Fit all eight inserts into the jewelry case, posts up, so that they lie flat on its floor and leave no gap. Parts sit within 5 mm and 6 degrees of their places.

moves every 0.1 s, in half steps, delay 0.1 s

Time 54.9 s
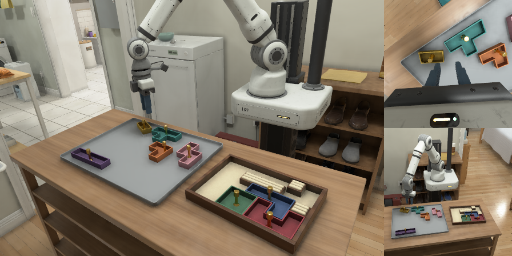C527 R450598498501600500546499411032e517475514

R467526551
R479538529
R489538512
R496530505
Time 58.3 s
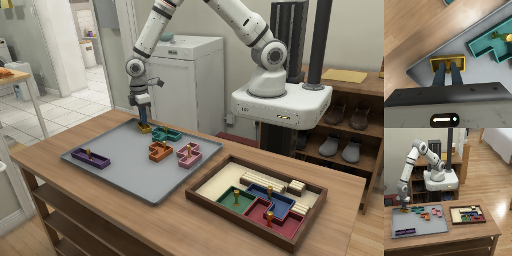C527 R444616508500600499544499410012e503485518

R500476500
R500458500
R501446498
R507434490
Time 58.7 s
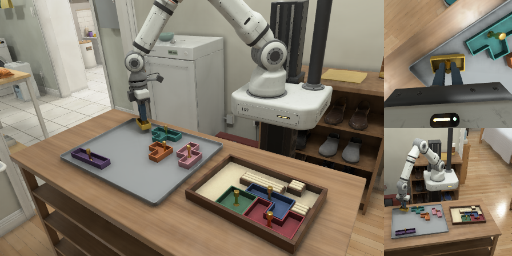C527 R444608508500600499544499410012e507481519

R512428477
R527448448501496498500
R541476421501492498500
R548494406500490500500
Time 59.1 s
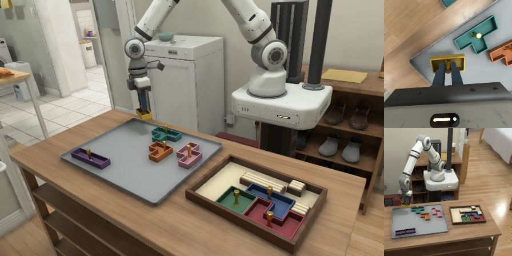C527 R449598500500600500546500411012e514476517

R550496405500488500500
R551498408498488499500
R551500408498488499500
R549500407498488499500
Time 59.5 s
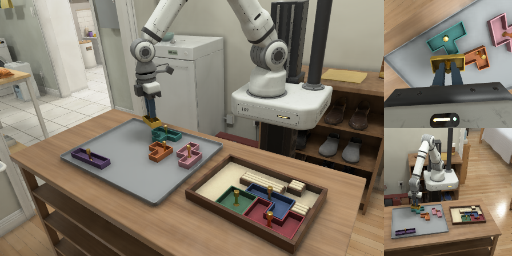C527 R460597478500600500554500416012e521474506

R549500407500488500500
R550500410500488500500
R551500408498488499500
R551498408498488499500
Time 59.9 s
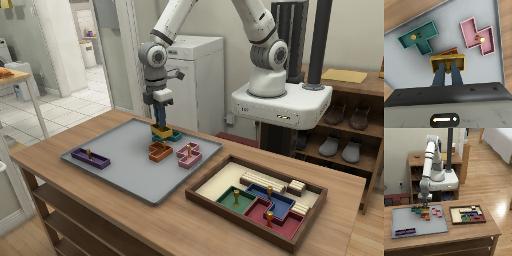C527 R470597461500600500560500420012e525474499

R549498407498488499500
R549500407498488499500
R551502408500488500500
R551500408499488502500
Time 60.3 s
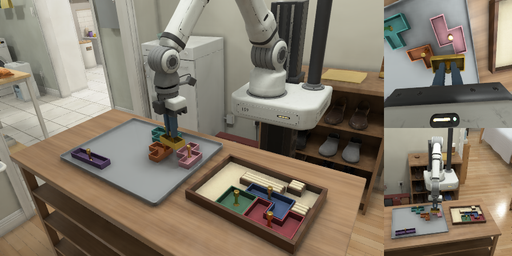C527 R482597439500600500568500427012e530476488

R549498407497488500500
R549498407498488499500
R551500408498490499500
R551500408500490500500
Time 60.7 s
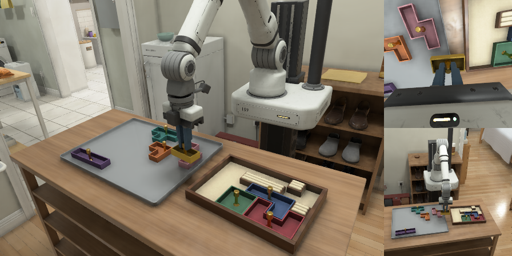C527 R491597422500600500573500432012e534479480

R550500410500492500500
R545508416
R538520429
R525536454
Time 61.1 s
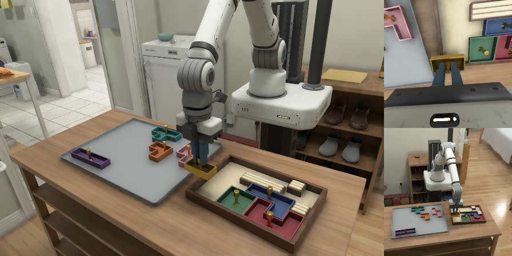C527 R501599404500600500576500435012e538484470

R512546477
R505542494
R500530500
R500516503
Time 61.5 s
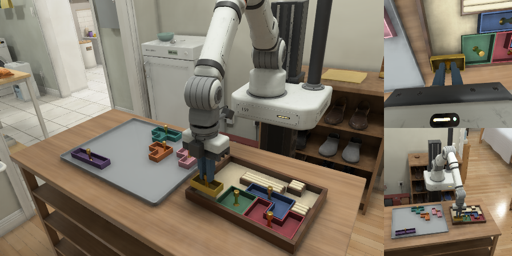C527 R504607399500600500576500435012e538490464

hold
hold
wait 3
R499500502500498500500
hold
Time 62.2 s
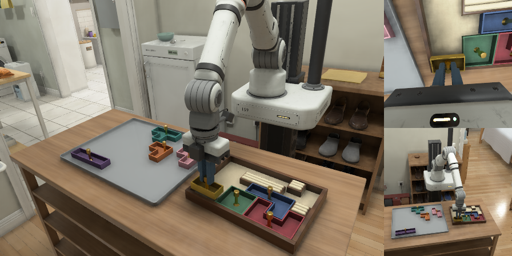C527 R504608399500600500576500435012e537491463

R500502503
R500500503
hold
hold
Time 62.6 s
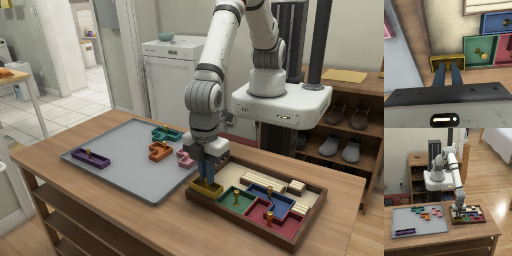C527 R504609400500600500577500436012e537491463

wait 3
R501500498
hold
hold
R500502500
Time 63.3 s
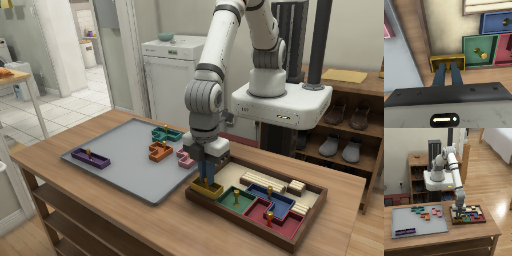C527 R504609399500600500577500436012e537491463

hold
R502502501
R502502501
R500502500
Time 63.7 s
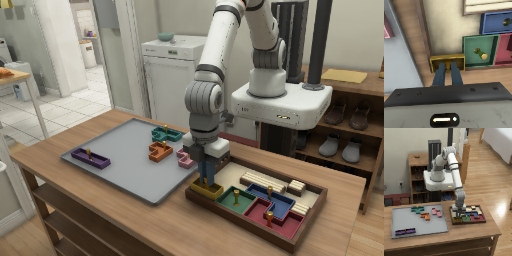C527 R504609400500600500577500436012e537491463

R500504500
R500506500
R500508500
R500508500
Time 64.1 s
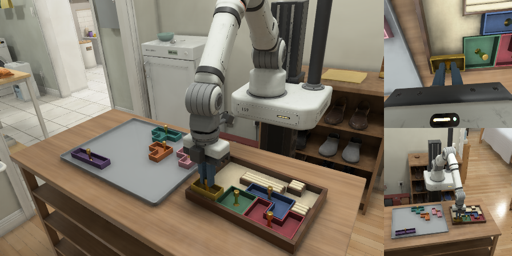C527 R504610399500600500577500436012e537491462

R499508502
R499508502
R500506500
R500506500
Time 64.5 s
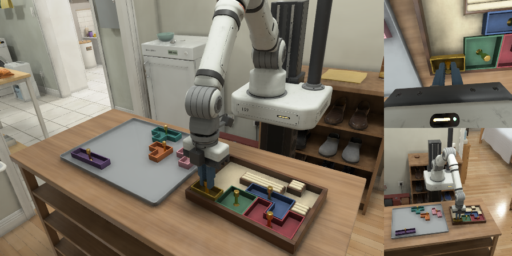C527 R504612399500600500577500436012e536493462

R502506501
R502506501
R500504500
R500502500
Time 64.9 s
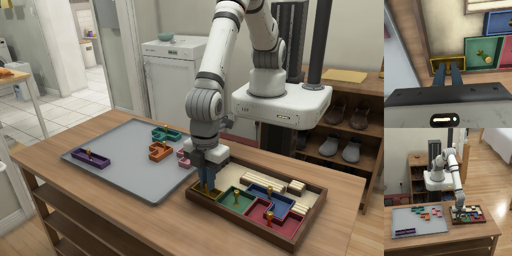C527 R504614399500600500577500436012e536493461

R500502500
hold
R500502500
R500502500
hold
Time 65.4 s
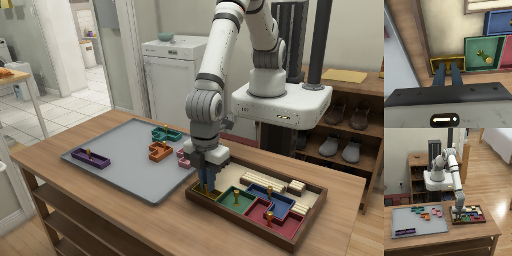C527 R504614399500600499577499436012e536493461

R500504500
hold
R500500500
hold
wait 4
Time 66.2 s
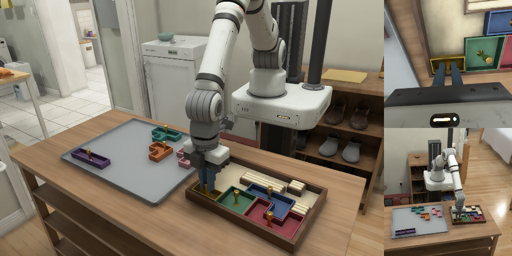C527 R504614399500600499577499436012e536493461

hold
hold
R498500499
hold
R497500498
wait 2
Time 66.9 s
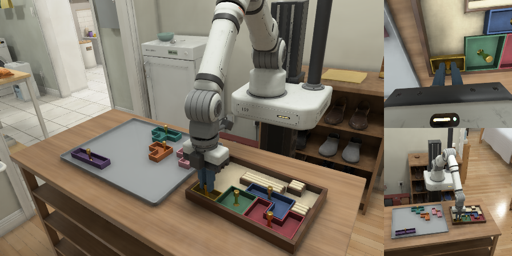C527 R503614399500600500577500436012e536494461

hold
R500500500500500500520
hold
hold
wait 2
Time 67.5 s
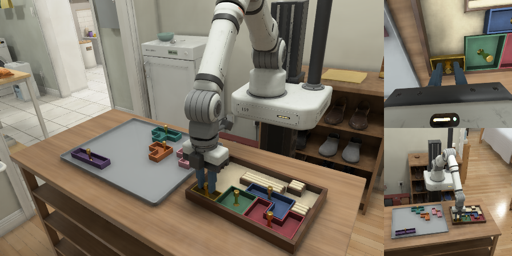C527 R503614399500600500577499436032e536494461

hold
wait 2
R500486500
R500472500
R499454502
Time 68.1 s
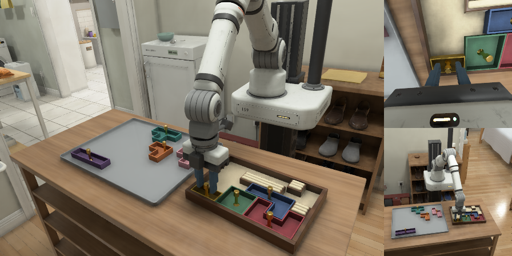C527 R503613399500600500577500436032e536493461

R495442504
R475434514
R454438525500498500500
R429462539
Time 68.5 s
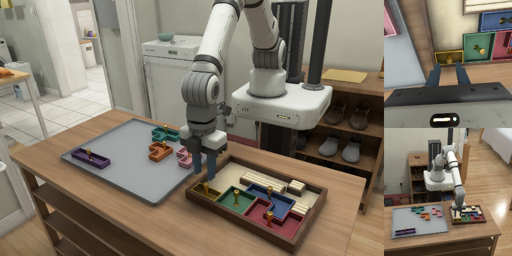C527 R500600401500600499577500436032e536487468

R414486548500498500500
R408500554500496500500
R407500555
R407500555500498500500
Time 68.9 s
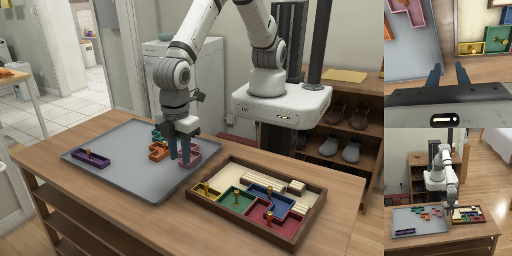C527 R482597411501600499578499438032e528487473

R405500554502498501500
R406500552502496501500
R407498551
R408500554500496500500
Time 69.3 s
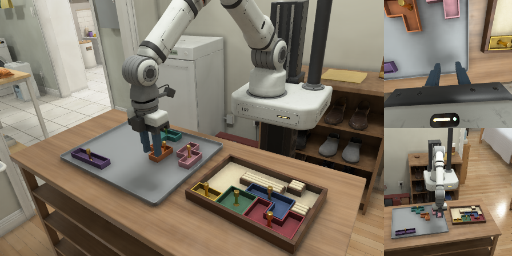C527 R464597421501600500579499439032e520489477

R408500554
R408500554
R408500554502498501500
R407500555500496503500
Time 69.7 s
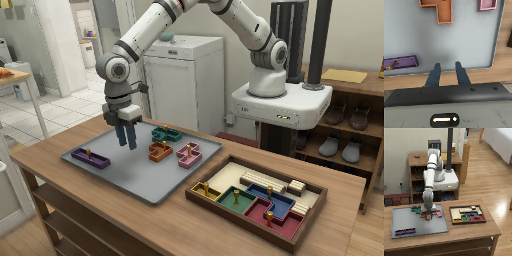C527 R445597432501600499581499441032e510495482

R406500552499496502500
R408500554500496500500
R408500554
R409504552
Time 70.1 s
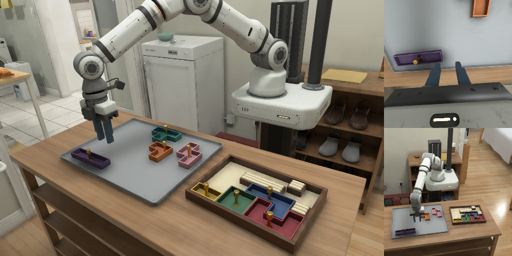C527 R423597444501600500582499443032e496506488

R417510548499498502500
R438526536
R460540523
R480542510502500501500
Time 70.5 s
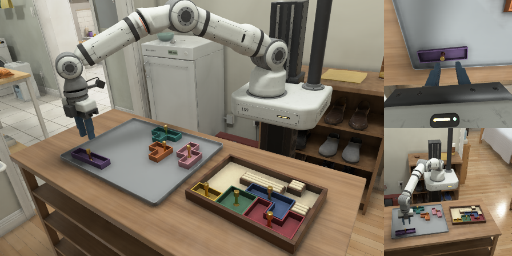C527 R407601453501600499583499444032e488518491

R492532504
R500518500
hold
hold
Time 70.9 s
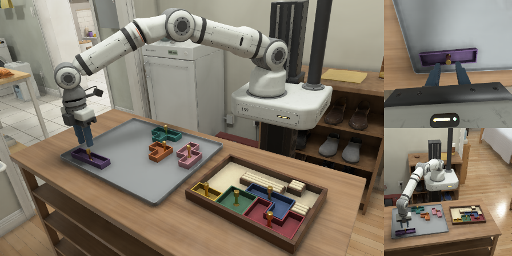C527 R405607454501600500583499444032e487521491

hold
R502510501
R503522502
R502530501
R500530503
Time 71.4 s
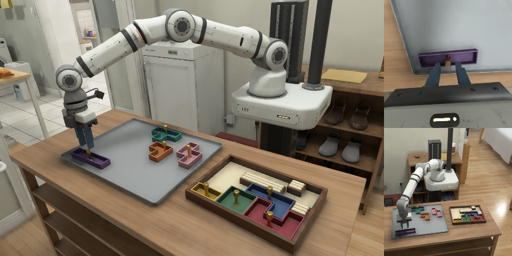C527 R406609454500600500583500444032e487522491

R500528503
R500524500
R500516500
hold
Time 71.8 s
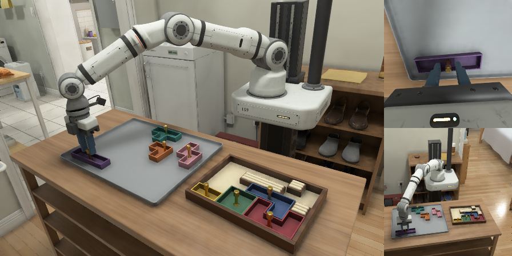C527 R406616454500600500583500444032e485525490

hold
hold
R501498498500500500474
hold
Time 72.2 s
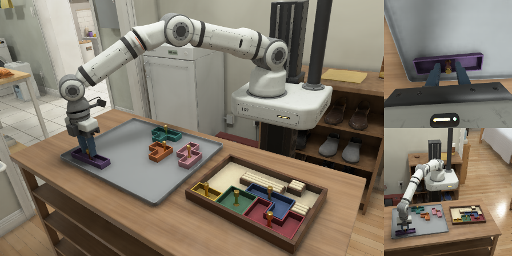C527 R406616454500600500583500444032e485525490

hold
hold
hold
hold
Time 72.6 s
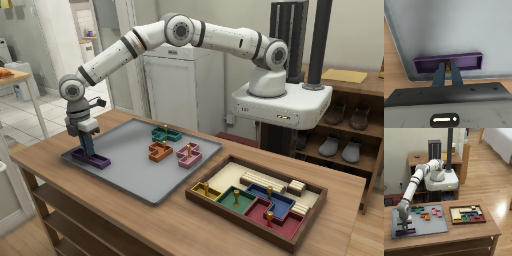C527 R406616454500600500583500444012e486525490

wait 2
R499490502
R499478502
R500460500
R503448500
R507436498
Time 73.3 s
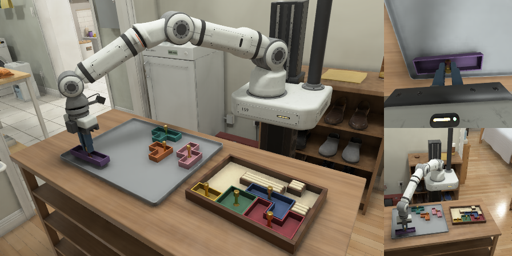C527 R406610454500600500583500444012e487521491

R518434496
R548446489
R579466481
R596484474500502500500
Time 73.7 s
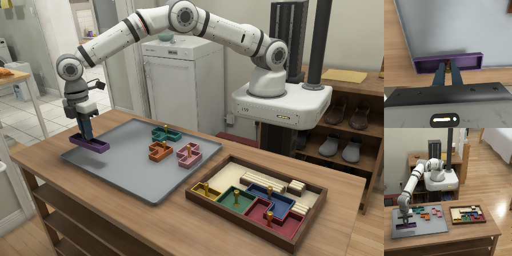C527 R410599453500600500583500444012e491512491

R601494475
R602498474498502499500
R602496474498504499500
R603496472
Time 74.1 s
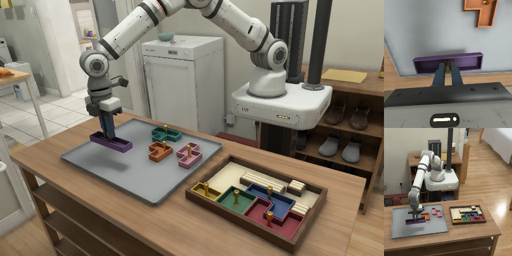C527 R434597447500600499582500443012e506493489

R602498474501502498500
R600498472501502498500
R601500471
R601500471500504497500
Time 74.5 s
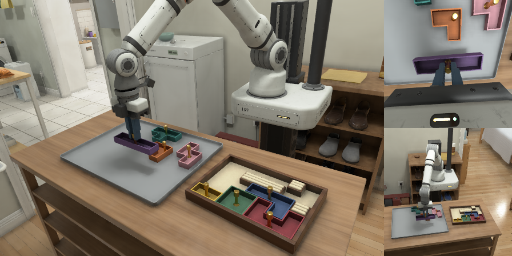C527 R455597441500600500581500441012e518484487

R600498472
R600498472500502500500
R600496472500502500500
R603496472
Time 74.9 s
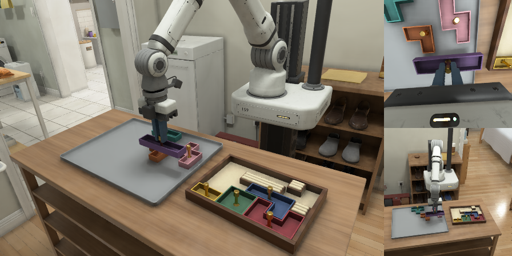C527 R474597436500600500580499440012e526479486

R602498474498504499500
R602498474
R602496474501502498500
R602498474501502498500
